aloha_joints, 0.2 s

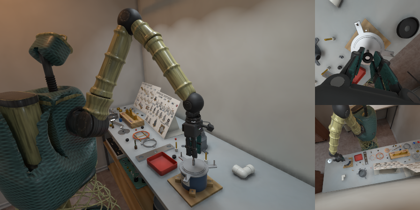R joints 156 12 -78 129 33 -40 -6, 217 -688 193, 0 0 -100, -99 14 0, 27. Torso joints 530. Base. Camera -473 -921 667, 82 48 -32, 49 -87 -7
[2.729, 0.205, -1.358, 2.246, 0.584, -0.692, -0.105, 0.24, 0.530, 0.000, 0.000, 0.000]

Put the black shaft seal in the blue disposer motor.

[2.731, 0.227, -1.345, 2.255, 0.593, -0.659, -0.112, 0.14, 0.530, 0.000, 0.000, 0.000]
